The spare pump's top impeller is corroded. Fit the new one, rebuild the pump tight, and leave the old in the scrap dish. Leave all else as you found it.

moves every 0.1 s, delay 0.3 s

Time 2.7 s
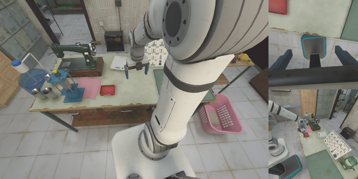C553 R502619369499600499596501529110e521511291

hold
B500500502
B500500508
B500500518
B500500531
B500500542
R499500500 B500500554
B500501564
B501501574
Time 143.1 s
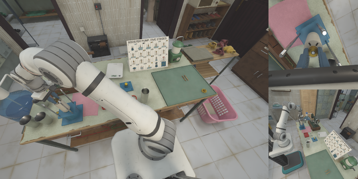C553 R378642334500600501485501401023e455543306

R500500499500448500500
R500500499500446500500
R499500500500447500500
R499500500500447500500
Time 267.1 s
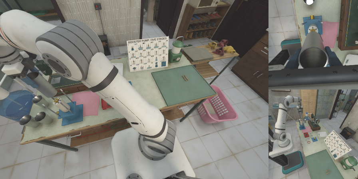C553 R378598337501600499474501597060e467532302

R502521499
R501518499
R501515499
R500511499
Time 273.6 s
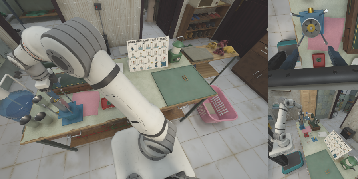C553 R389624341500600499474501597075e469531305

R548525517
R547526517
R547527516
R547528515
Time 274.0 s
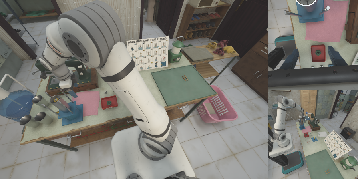C553 R410633347500600499474501597075e479525306

R547529514
R547529513
R546530514
R545531514
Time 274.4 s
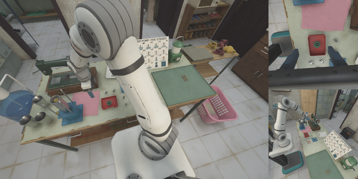C553 R430644354500600499474501597075e485524311

R545531514
R545531514
R545531514
R545532515
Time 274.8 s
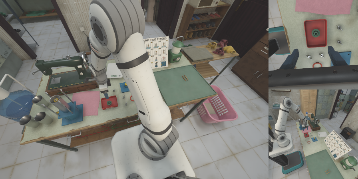C553 R449657360500600498474502597075e489525318

R546532514
R546531513
R543529513
R540527514
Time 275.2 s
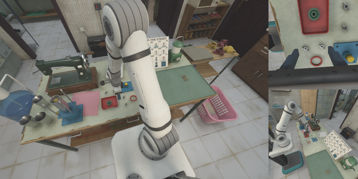C553 R468671366500600498474502597075e493530330

R533524512
R525521508
R515518505
R508515502
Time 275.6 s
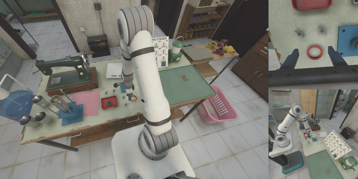C553 R486683372500600498474502597075e499537343

R503509501
hold
hold
hold
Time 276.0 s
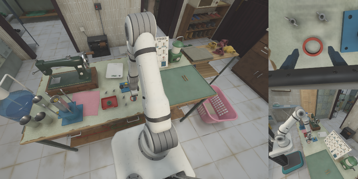C553 R494692375501600499474501597075e503543350

R500505499
R500509499
R500509499
R499507500
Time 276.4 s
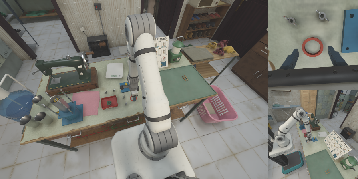C553 R494692375501600499474501597075e503544351

R499506500
R500504500
hold
hold
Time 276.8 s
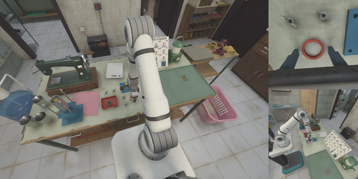C553 R494696375501600499474501597075e502547353

R500500500500500500497
hold
hold
R500500499501500500497
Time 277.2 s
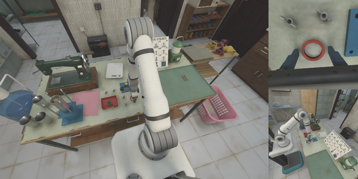C553 R494697375501600499474501597075e502548354

hold
R500500500500500500497
hold
R500500500500500500497
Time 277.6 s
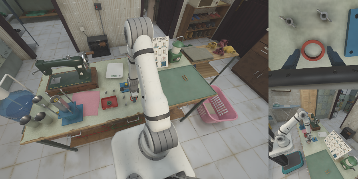C553 R494697374501600500474501597069e501548354

hold
R500499499500500500497
hold
R500500500500500500497
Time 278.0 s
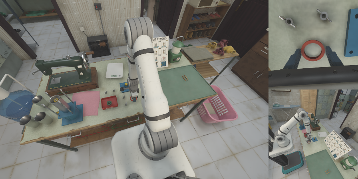C553 R494697375501600499474501597063e501548354

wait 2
R500498500
R500492500
R500486500
R500481500
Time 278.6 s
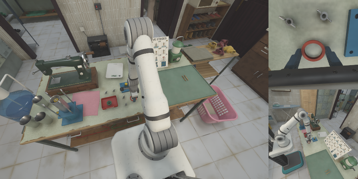C553 R494697375501600499474501597060e501548354

R500481500
R500488500
hold
R500500500
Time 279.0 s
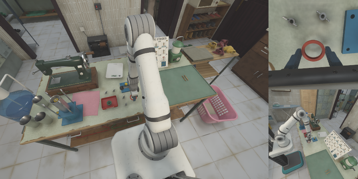C553 R494691375501600500474501597060e503542349

hold
R499499500
R493495498
R486490495
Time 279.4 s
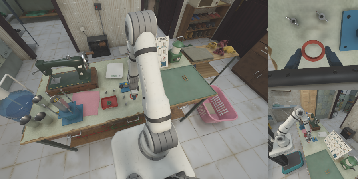C553 R494689375501600499474501597060e503541348

R477483492
R471478491
R463474488
R458470485
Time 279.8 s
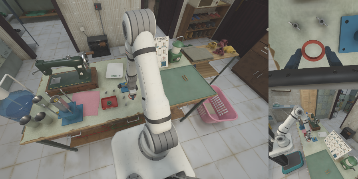C553 R490686373501600499474501597060e501540346

R454467484
R454467485
R454468486
R455469487
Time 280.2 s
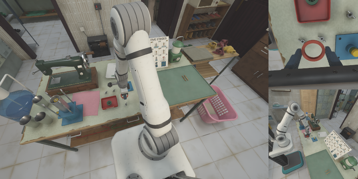C553 R474675368501600500474501597060e495533335

R455470487
R456470487
R456469486
R456468485
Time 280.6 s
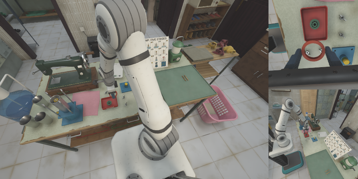C553 R455661362501600500474500597060e490526322

R456469485
R455469486
R454470486
R454470486
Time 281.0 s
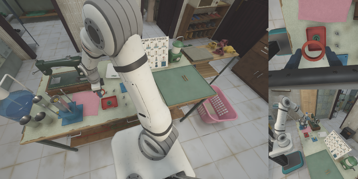C553 R436648356501600500474500597060e487524313

R454471486
R453471486
R453473485
R453476485
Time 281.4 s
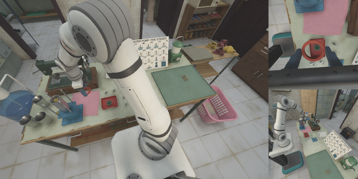C553 R414633349501600500474500597060e481524306

R453480485
R453484485
R456492486
R461500488
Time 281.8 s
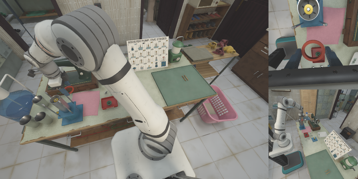C553 R397624343501600500474501597060e475527305

R470506491
R479509493
R489513496
R495517498
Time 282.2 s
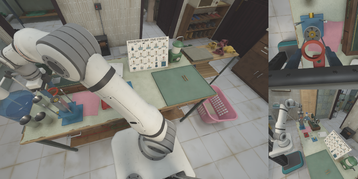C553 R379621338501600500474501597060e464534304

R499517500
R500516500
R501512500
R501509500
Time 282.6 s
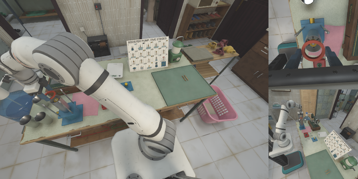C553 R375627336501600499474501597060e459539304

R501507500
R500506499
R500505499
R500504500
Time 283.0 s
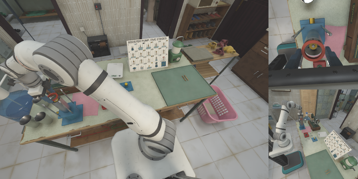C553 R375633336501600499474501597060e457540305

hold
hold
hold
R500501500
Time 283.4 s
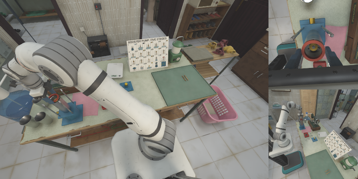C553 R375635336501600499474501597060e457541305

R500503500
R500505500
R500505500
R501504500
R501504500
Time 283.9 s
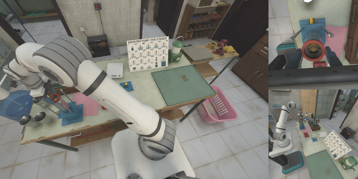C553 R375635336501600499474501597060e457541305

hold
hold
hold
R500500500500500500515
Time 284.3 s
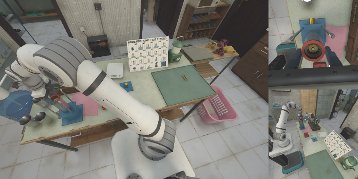C553 R375637336501600499474501597060e456541305

hold
hold
hold
hold
hold
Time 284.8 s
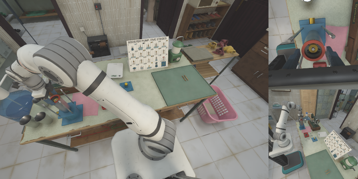C553 R375637336501600499474501597071e456542305

R501491500
R501482500
R500474500
R500472500500500500477
R504477503
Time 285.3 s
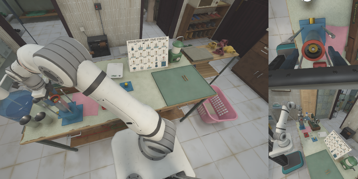C553 R375636336501600499474501597075e457541305

R511485508
R522492515
R531496521
R538502525
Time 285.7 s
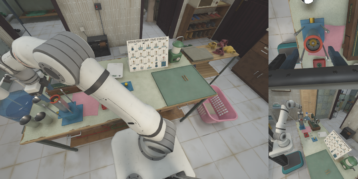C553 R376626337501600500474501597074e460538304

R542508527
R544514528
R544518530
R544522530
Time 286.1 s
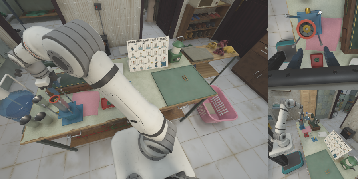C553 R387624345501600499474501597052e467533307

R544524530
R543524529
R542524528
R541525528
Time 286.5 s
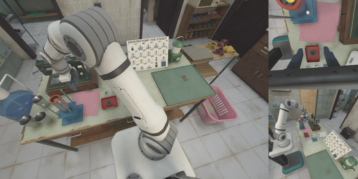C553 R406632357500600499474501597052e476529311

R541526528
R542526528
R543526528
R542526528
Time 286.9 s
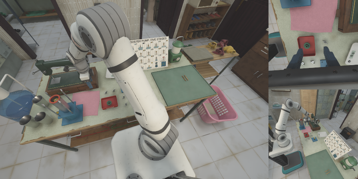C553 R424642370500600499474501597052e481529318

R542526528
R541526527
R541527527
R541527527
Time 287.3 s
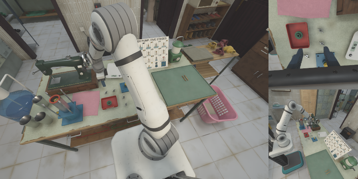C553 R441653382501600499474501597052e486532328

R541526527
R539525527
R536524525
R530522520
